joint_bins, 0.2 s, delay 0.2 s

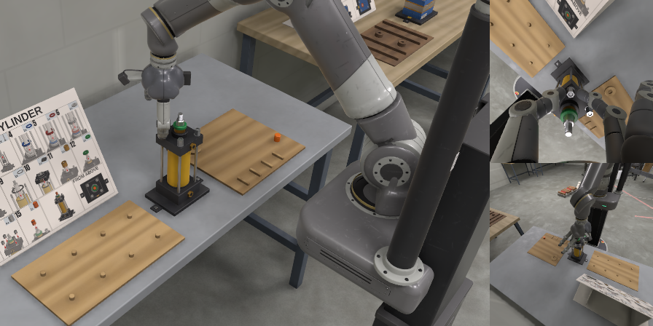R joints -24 34 -23 98 0 61 21, 621 62 218, 0 0 -100, 73 -69 0, 20, tips 0 -23 176, 30 122 160, 0 21 178, -30 125 157. Torso joints 829. Base. Camera -253 967 1101, 44 -65 -62, -78 -62 10

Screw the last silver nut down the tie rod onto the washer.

134 127 136 128 122 127 96 33 128 128 128 128 128 128 128 128 128 128 128 128 128 128 128 128
